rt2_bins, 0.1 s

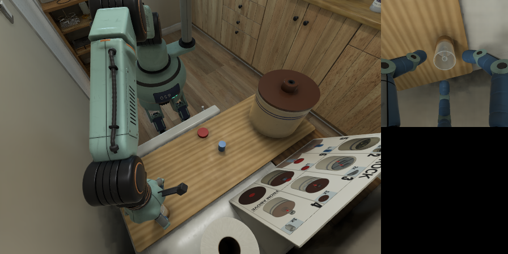R 589 -238 121, 0 0 -100, 71 -71 -1, 60, tips 0 -38 147, 33 19 147, -33 19 147. Base. Camera 732 -158 647, -52 20 -83, 46 88 -8

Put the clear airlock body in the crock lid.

0 128 128 128 128 128 128 147 128 128 128 128 128 128 128 128 128 128 128 128
